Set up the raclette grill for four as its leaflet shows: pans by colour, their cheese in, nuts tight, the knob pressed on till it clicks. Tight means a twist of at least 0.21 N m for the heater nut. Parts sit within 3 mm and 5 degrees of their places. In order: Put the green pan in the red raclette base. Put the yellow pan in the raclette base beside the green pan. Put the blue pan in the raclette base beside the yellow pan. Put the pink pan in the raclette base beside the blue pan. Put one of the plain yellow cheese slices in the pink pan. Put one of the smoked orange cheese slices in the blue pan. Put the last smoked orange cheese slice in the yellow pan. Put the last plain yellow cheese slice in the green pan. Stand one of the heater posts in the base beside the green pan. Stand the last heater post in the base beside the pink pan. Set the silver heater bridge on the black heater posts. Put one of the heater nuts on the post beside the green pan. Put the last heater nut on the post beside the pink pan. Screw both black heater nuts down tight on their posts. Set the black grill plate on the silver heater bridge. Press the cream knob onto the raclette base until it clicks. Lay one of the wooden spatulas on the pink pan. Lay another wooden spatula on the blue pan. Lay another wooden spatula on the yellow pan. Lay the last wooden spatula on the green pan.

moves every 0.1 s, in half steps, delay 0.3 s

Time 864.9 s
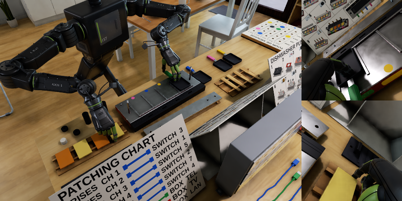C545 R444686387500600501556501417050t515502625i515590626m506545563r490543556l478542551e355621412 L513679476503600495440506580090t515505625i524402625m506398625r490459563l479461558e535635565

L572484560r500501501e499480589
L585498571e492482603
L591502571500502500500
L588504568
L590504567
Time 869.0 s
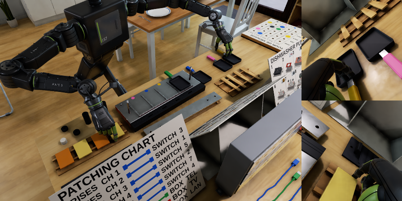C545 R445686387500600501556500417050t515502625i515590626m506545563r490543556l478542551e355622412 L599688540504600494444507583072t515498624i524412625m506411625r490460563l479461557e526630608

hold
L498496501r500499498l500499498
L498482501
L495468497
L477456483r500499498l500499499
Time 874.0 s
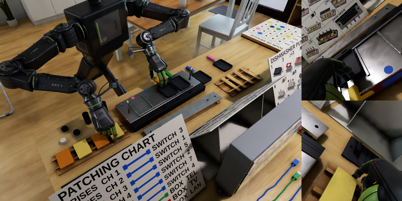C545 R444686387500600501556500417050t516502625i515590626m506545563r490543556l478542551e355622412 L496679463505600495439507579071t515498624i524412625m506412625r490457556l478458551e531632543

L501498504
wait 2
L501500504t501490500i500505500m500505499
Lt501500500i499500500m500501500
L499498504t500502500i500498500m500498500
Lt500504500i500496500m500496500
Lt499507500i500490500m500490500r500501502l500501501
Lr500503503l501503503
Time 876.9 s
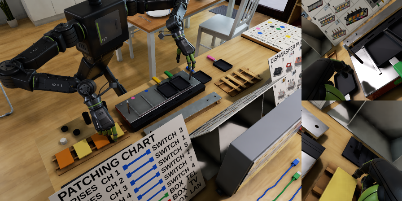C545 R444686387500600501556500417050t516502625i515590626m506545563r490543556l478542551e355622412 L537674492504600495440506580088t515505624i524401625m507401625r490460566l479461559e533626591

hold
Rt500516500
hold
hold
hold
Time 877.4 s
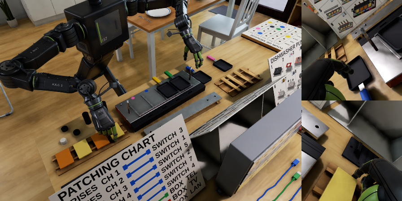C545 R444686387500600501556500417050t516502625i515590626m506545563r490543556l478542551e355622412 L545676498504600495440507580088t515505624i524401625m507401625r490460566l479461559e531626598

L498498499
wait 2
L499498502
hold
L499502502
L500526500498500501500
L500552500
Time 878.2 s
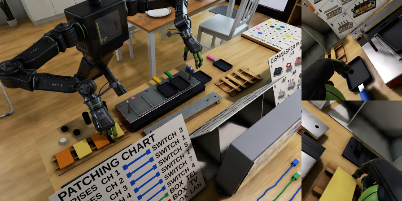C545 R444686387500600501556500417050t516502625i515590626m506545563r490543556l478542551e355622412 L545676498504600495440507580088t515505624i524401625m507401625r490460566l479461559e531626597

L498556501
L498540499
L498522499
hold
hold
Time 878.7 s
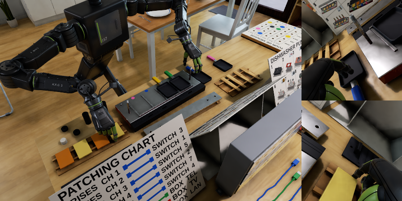C545 R444686387500600501556500417050t515502625i515590626m506545563r490543556l478542551e355622412 L545686498504600494440507580088t515505624i524401625m507401625r490460566l479461559e531630597

Lt500493500i500506500m500506500
Lt500487500i500512500m500512500
Li500512500m500512500
Lt500497500i499501500m500501500
Lt500490501i499501501m500501500r500500498l500499498
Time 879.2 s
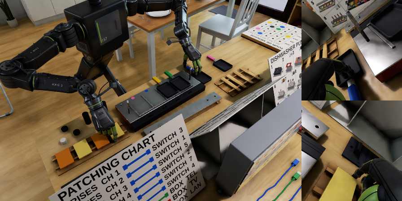C545 R444686387500600501556500417050t515502625i515590626m506545563r490543556l478542551e355622412 L545688497504600494440507580081t515501624i524405625m506405625r490460566l479461559e531631597

Lt501483501i499504501m500504500r500500497l501500497
Li500507501m500507500l501500497
Lt501484499i500511500m500510499r500500497l501499497
Lt500484499r500500497l501500497
Li499510500l500500498
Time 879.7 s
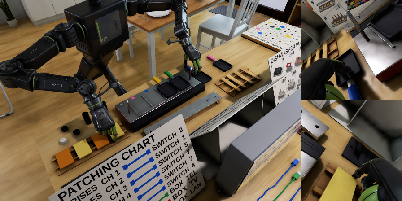C545 R444686387500600501556500417050t515502625i515590626m506545563r490543556l478542551e355622412 L545688497504600494440507580072t515495625i524408626m507408625r490460564l479461557e531631597

Li499508500r500500497l500500498
L499496502
L501480502r500499497l500499498
L501462502
L501444502e502474506
L499430504r500499499l500499499e501468504
L497428503
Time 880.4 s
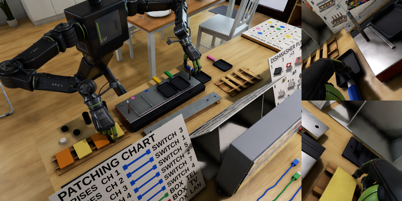C545 R445686387500600501556500417050t515502625i515590626m506545563r490543556l478542551e355622412 L545686497504600494440507580071t515496625i524410625m507409625r490460558l479460553e531631597

L493432498
L482426488t501482499r499499499
L468420480
L445426465498500501500
L429440451499500502500e517472433
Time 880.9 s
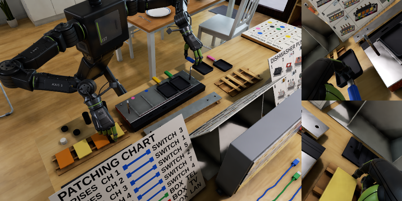C545 R444686387500600501556500417050t515502625i515590626m506545563r490543556l478542551e355621412 L544670498504600494440507580071t515496625i524410625m507409625r490458557l478459551e531624597

L423462444499500502500e517474423
L424482446497500503500e510482423
Re500504500 L419502445
L415510444497500503500
L417516444
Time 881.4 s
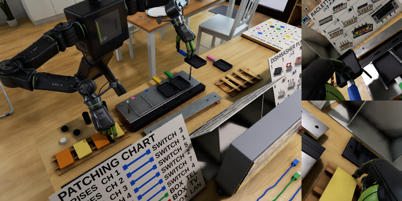C545 R444686387500600501556500417050t515502625i515590626m506545563r490543556l478542551e355621412 L530653487503600493440507580071t515495624i524409625m507409625r490458556l478459551e535617583

L419530445499500502500
L421530444497502503500
L419532445
L417534445497500503500
L415534444497500503500e466516403
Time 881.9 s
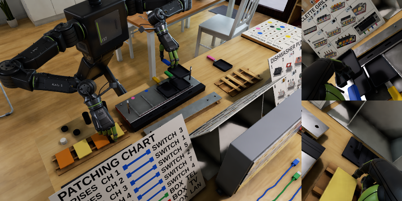C545 R444686387500600501556500417050t515502625i515589626m506545563r490543556l478542551e355621412 L508657471500600492440507580071t515495624i524409625m507409625r490458556l478459551e536617559

L415534446497500503500
L423530452
L449530470
L478528489498500501500
L496516501
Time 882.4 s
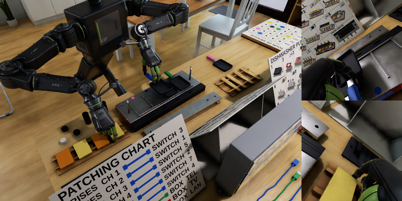C545 R444686387500600501556500417050t515502625i515590626m506545563r490543556l478542551e355621412 L485667455497599489440507580071t515495624i524409625m507409625r490458556l478459551e528622533

L501504504
hold
hold
L501506502
L501516504498500501500
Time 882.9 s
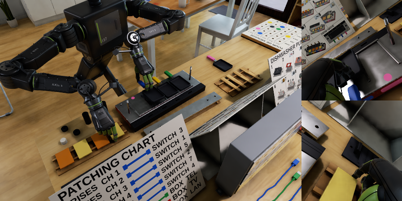C545 R445686387500600501556500417050t515502625i515590626m506545563r490543556l478542551e355621412 L478673450497599489440507580071t515495624i524409625m507409625r490458556l478459551e524627526

L504518507t502483500m499508500r500499500
L505514509
L504510507501500496500
L502506506504500493500
L499502502506500490500
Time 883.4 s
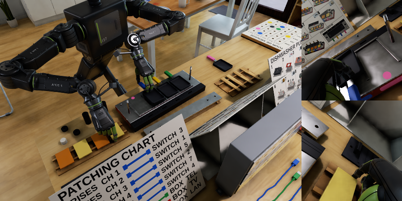C545 R444686387500600501556500417050t515502625i515590626m506545563r490543556l478542551e355621412 L479676451496599488440507579071t515495624i524409625m507409625r490458556l478459551e524629527

L496502501506500490500
hold
L499498504501500498500t500482499i500508500
hold
hold
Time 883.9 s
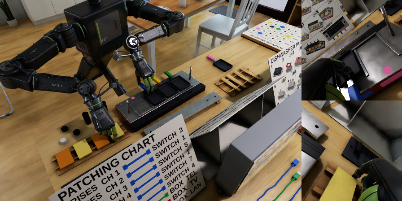C545 R444686387500600501556500417050t515502625i515590626m506545563r490543556l478542551e355621412 L479678451503600492440508580071t516496625i523409625m506409626r490457556l478459551e522628525

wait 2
Lt500491500i500504500m500504499
L501498502t501500500i500501500m500501500
Lt500502500i500498500m500498500
Lt500504500i500496500m500496500
L499498502t500508500i500492500m500492500r500501502l500501501
Lt499507500i500494500m500494500r500502504l500501504
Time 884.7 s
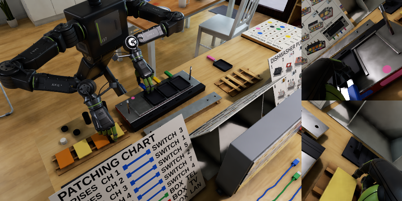C545 R444686387500600501556500417050t515502625i515590626m506545563r490543556l478542551e355621412 L479678451504600493440508580073t516496624i524409625m506409625r490457556l478459551e522628524

Li500497500m500497500r500501503l500501503
Li500501500r500501507l501501505
Lt500499500i500501500l501501504
L501496504t500499500r500501505l501501504
L501484504e499486498
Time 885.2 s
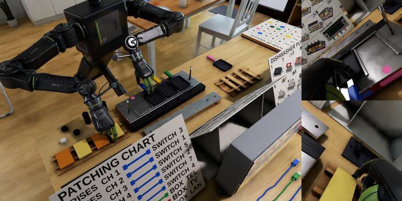C545 R444686387500600501556500417050t515502625i515590626m506545563r490543556l478542551e355621412 L479678451504600493440508580089t515505624i524401625m506401626r490459560l478460554e522628524

L501464504e502474499
L514456513
L537464531
L564478547
L581490557
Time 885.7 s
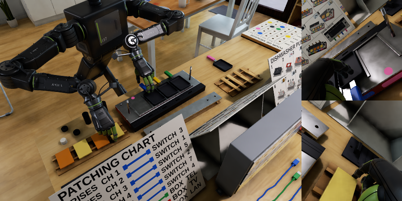C545 R444686387500600501556500417050t515502625i515590626m506545563r490543556l478542551e355621412 L479675451504600493440508580088t515504624i524402625m506401626r490460566l479461559e522625524

L589496563e544494604
L593500570e536490612
L593500570
L592502567
L592504567502500499500
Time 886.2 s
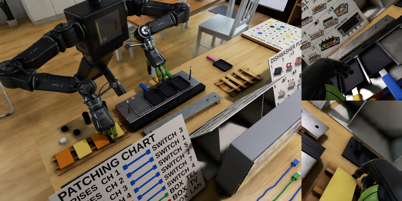C545 R445686387500600501556500417050t515502625i515590626m506545563r490543556l478542551e355621412 L497670463504600493440508580088t515504624i524402625m506401626r490460566l479461559e532623544

L593504568
L593504568e491498606
L593508568e485496599
L592508567e480498590
L592506567e477500578
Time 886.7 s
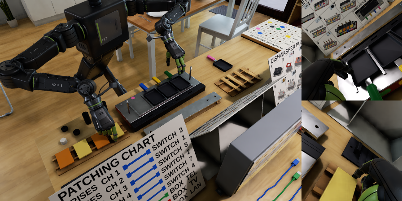C545 R444686387500600501556500417050t515502625i515590626m506545563r490543556l478542551e355622412 L522671481504600494440507580088t515504624i524402625m506401625r490460566l479461559e536623575

Rt501516501i500485500 L592506567e476498573
L591510569
L588508568
L588504568
L588502566
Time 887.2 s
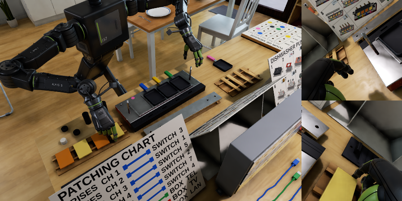C545 R444686387500600501556500417050t515502625i515590626m506545563r490543556l478542551e355621412 L547674499504600494440507580088t515504624i524402625m506401626r490460566l479461559e531622599

L588502568
L576502560
L557500545501500498500
L534498526
L513496511
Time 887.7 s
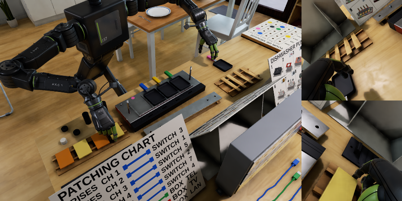C545 R445686387500600501556500417050t516502625i514589626m506545563r490543556l478542551e355621412 L571675517504600493440507580088t515504624i524402625m506401625r490460566l479461559e525623610

hold
L498498501500500500500
hold
hold
L498520499
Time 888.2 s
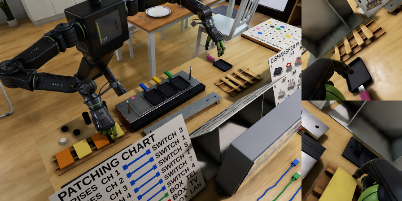C545 R445686387500600501556500417050t516502625i514589626m506545563r490543556l478542551e355621412 L580676524504600494440507580088t515504624i524402625m506401625r490460566l479461559e525623611

L495542497e506500492
Rt499516500i502485500 L498546499e504500493
L501534502e503506495
L499530504
L499522502
L498512501
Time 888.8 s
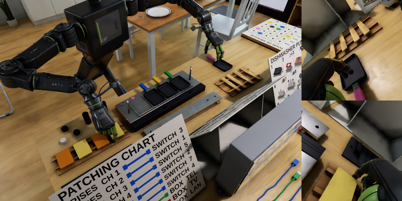C545 R445686387500600501556500417050t516502625i515589626m506545563r490543556l478542551e355621412 L580683523504600494440507580088t515504624i524402625m506401625r490460566l479461559e525623610

hold
hold
Lt500488500i500513500m500511500
Lt500487500
Rt502516500 L501500502i500505500m500511500
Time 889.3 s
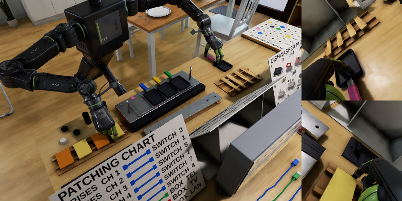C545 R444686387500600501556500417050t515502625i516590626m506545563r490543556l478542551e355622412 L580688524504600494440507580088t515505624i524402625m506401626r490460566l479461559e526625609

Lt500494501i500500501m500500499
Lt500487501i499504501m500502500r500500497l500499498
Lt501481500i499509500m500505499l501500497
Lt501481500m500506500r500500497l501499497
Lt501481500i500509500m500508500r500500497l501499498
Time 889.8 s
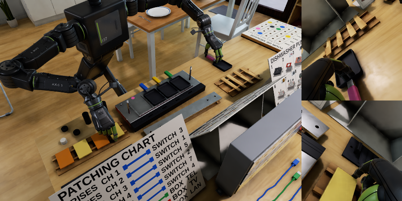C545 R444686387500600501556500417050t515502625i516590626m506545563r490543556l478542551e355622412 L580688524504600494440507580074t515499624i524410626m506411625r490460566l479461559e526625609

Lt501481500i500510500l500500498
Lm500508499r500500497l500500498
Lt501480500l500500498
L498492501r500499497l500499498
L498476501
L485458491
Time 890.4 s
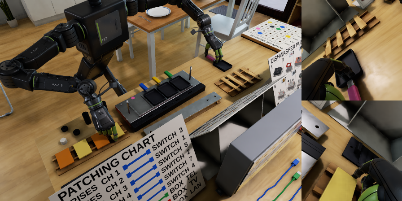C545 R444686387500600501556500417050t516502625i516590626m506545563r490543556l478542551e355622412 L580688524504600495440507580071t515498624i524412626m506411625r490460560l479460554e526625609

L462446475r500499498l500499498
L442444460
L429446451499500502500
L424450446r500499499
L424452448
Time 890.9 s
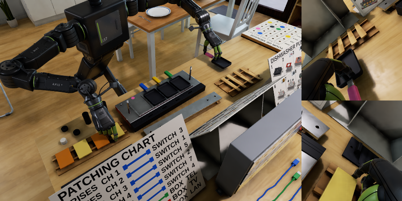C545 R445686387500600500556500417050t516502625i516590626m506545563r490543556l478542551e355622412 L575679520504600494440507580071t515497625i524412626m506411625r490459557l478459552e525624610

L426450449
L427450451499500502500
L428452453e517482462
L423452450e519478456
L422456448e521476445
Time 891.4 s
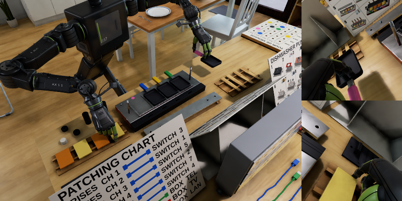C545 R445686387500600501556500417050t516502625i516590626m506545563r490543556l478542551e355622412 L555666506503600494440507580071t515497625i524412626m506411625r490458556l478458551e528621605

L425462450499500502500e518478443
L425466445
L416472440
L411480437498502501500
L411498439
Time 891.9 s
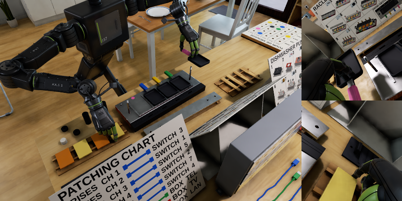C545 R445686387500600501556500417050t516502625i516590626m506545563r490543556l478542551e355621412 L535656492501600493440506579071t515497625i524412626m506411625r490458556l478458551e533615593

L417510445499500502500
L421516451e500494415
L423522450496500501500e493498411
L424522446e484500403
L421526442499500502500
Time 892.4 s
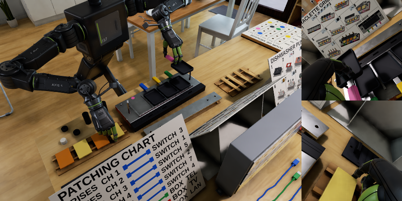C545 R444686387500600501556501417050t516502625i516590626m506545563r490543556l478542551e355622412 L512654475500600492440506580071t515497625i524412626m506411625r490458556l478458551e536612568

L418526441
L419526443
L417524445498500501500e456510404
L420522447e452510411
L420522447497502503500e444514415
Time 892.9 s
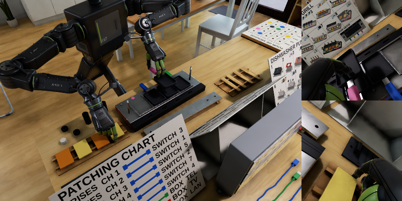C545 R444686387500600501556501417050t516502625i516590626m506545563r490543556l478542551e355621412 L491662459499600491440506580071t515497625i524412626m506411625r490458556l478458551e531613542

L422524446
L424526446
L439524456
Re500498500 L463526477498500501500e469540469
L488520495e489540490
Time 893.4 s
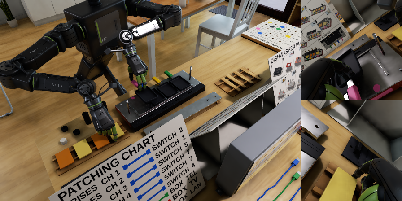C545 R444686387500600501556500417050t516502625i516590626m506545563r490543556l478542551e355621412 L469669443497599490440506580071t515497625i524412626m506411625r490458556l478458551e518617518

Le498522499
hold
L499496502
hold
L499504502
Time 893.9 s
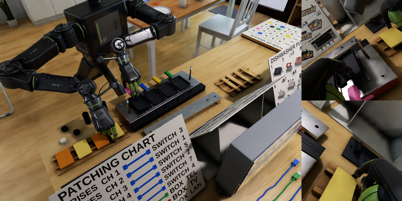C545 R444686387500600501556501417050t516502625i516590626m506545563r490543556l478542551e355621412 L463674438497599490440506580071t515497625i524412626m506411625r490458556l478458551e510625511

L501514502498498499500e495520497
L503518503e499534502
L506516507498498501500e502532506
L508510506499498498500e501518504
L506508507502498493500
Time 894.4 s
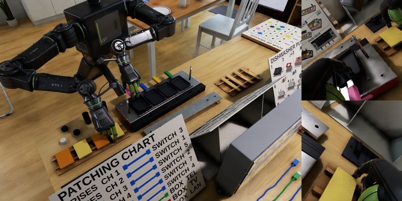C545 R444686387500600501556500417050t516502625i516590626m506545563r490543556l478542551e355621412 L462676438497599489439507579071t515497625i524412626m506411625r490458556l478458551e510627511

L502504506506500490500
L501502502508500490500
L501502502506500492500
hold
L501500504
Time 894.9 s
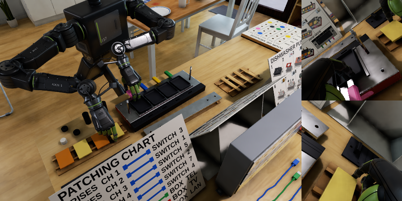C545 R444686387500600501556500417050t516502625i516590626m506545563r490543556l478542551e355621412 L464679439502600492439508579071t515497625i525412626m507411625r490458556l478458551e509631510

hold
Rt502516500i500485500
Lt501490500i499505500m500504500
Lt499500500i500500501m500501500
Lt500502500i500498500m500498500
Lt500504500i500496500m500496500
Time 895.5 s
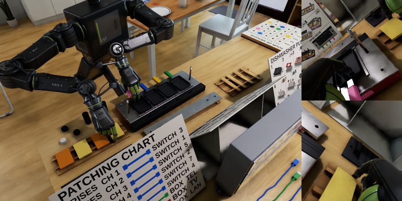C545 R444686387500600501556500417050t516502625i515590626m506545563r490543556l478542551e355621412 L464679439505600494440508579071t515497625i525412626m507411625r490458556l478458551e508630509

Lt500507500i500491499m500491500r500501502l500501501
Rt500516500 Lm499490500r500503503l501503503
Lt500502500i499496500m499491500r500501506l501502505
Li499499500m499497500r500501504
R499486502 Lm500501500r500500503l500500502
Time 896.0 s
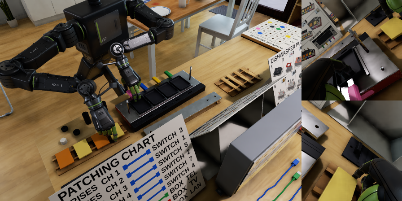C545 R444686387500600501556500417050t517502625i515590626m506545563r490543556l478542551e355621412 L464679439505600494439508579085t515504624i525404626m507404625r490458557l478459551e508630509

R497466503t499516500 L501494502m500503500r500500502l500500502
R499446504 L501480502r500500502
R505434509 L499460504r500500502
R515424519497500503500 L514450513r500500502l500500502
R527416530494498508500 L538450527500502500500r500500502
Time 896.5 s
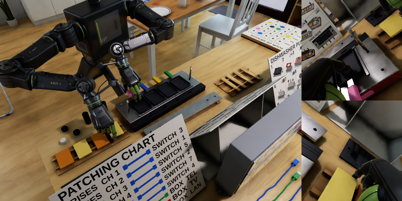C545 R444681387500600501556500417050t516502625i515590626m506545563r490543556l478542551e355620413 L464679439505600494440508579088t515505624i524402625m506401625r490460563l478461557e508630509

R538416544493498512500 L566458545502504501500e553474550
R546420556490498515500 L586466560502504501500l501500501e567480573
R553432569488498518500 L594472566501504502500e572484591
R562452577487498520500e612452485 L593476568502504501500
R569482581487496520500e628456493 L588478566502504501500
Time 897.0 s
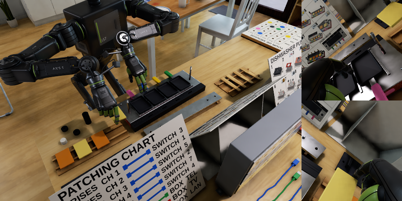C545 R450661394494600496557500418050t516502625i515590626m506545563r490543556l478542551e361615410 L474667445504600495441507580088t515505624i524402625m506401625r490460565l478461559e515624515

R569518581485496521500e637474501 L587478562502506499500
R561550573487498520500e631496509 L588476559502506499500
R552572563490498517500e618516514 L592478556502504501500
R537570544492498510500t499516500i501484500e584524513 L593480556502504501500
R517556524e546520509 L590478557502504501500
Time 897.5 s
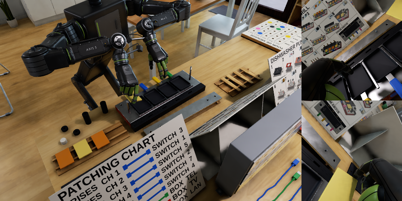C545 R467656413476596483559500419050t516502625i515590626m506545563r490543556l478542551e391605407 L499661463503600496445505583088t515505624i524402625m506401625r490460566l479461559e532621542

R500534508e515516502 L586478560502504501500
R496512501500500500500 L590476567502504499500
R498500501 L595476570502504499500
L597480567501504502500
L596480564501506502500
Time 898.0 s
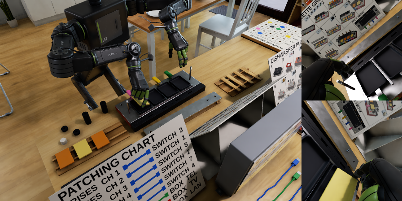C545 R473671421470593478560500420050t515502625i515590626m506545563r490543556l478542551e410609410 L524656478502600497448503585088t515505624i524402625m506401625r490460566l479461559e537619570

L595480562502506499500
L591480563502504499500
L587482564502504501500
L575486557502504501500
L559490544502504499500
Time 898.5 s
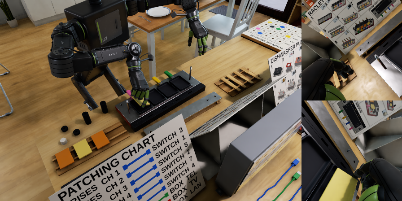C545 R473671421470593478560501420050t515502625i515590626m506545563r490543556l478542551e410610410 L550651496501600498452502588088t515505624i524402625m506401625r490460566l479461559e533620592

L536494526
L515496510
hold
L496496499
hold
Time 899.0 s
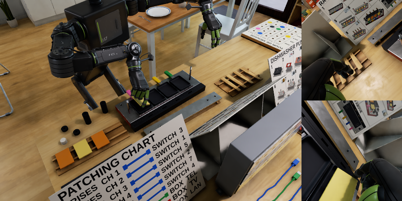C545 R473671421470593478560501420050t515502625i515590626m506545563r490543556l478542551e410610410 L566649508500600500455500589088t515505624i524402625m506401625r490460566l479461559e531620599

hold
hold
R496500499
L496496499
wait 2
Rt501516500 L498498499
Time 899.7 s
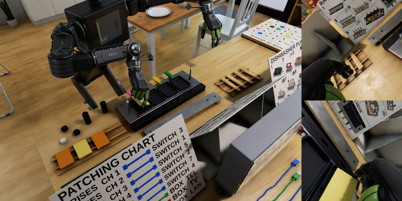C545 R473671421470593478560501420050t515502625i515590626m506545563r490543556l478542551e410610410 L566649508500600500455500589088t515505624i524402625m506401625r490460566l479461559e531620599

Le499492498
R498508499505500495500
R497516497510500491500
R495518497510500491500
R496512499
